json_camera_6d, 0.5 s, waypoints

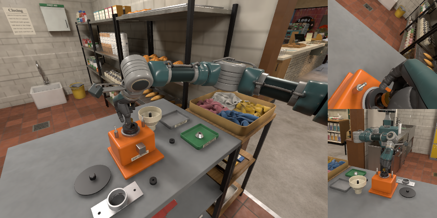R -141 47 532, 1 88 48, -61 -38 70, 19, tips 15 23 124, 15 71 126, 7 44 74, -10 40 66, -21 39 60. Base. Camera 467, -1 -88 -48
{"arm": {"position": [-0.141, 0.047, 0.532], "rotation": [-0.796, 0.301, -0.525, -0.605, -0.378, 0.700], "gripper": 0.019, "thumb": [0.015, 0.023, 0.124], "index": [0.015, 0.071, 0.126], "middle": [0.007, 0.044, 0.074], "ring": [-0.010, 0.040, 0.066], "little": [-0.021, 0.039, 0.060]}, "base": [0.000, 0.000, 0.000]}

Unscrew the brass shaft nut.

{"arm": {"position": [-0.128, 0.027, 0.568], "rotation": [-0.796, 0.299, -0.527, -0.606, -0.379, 0.700], "gripper": 0.019, "thumb": [0.015, 0.023, 0.125], "index": [0.015, 0.069, 0.125], "middle": [0.007, 0.044, 0.075], "ring": [-0.010, 0.040, 0.067], "little": [-0.021, 0.039, 0.059]}, "base": [0.000, 0.000, 0.000]}
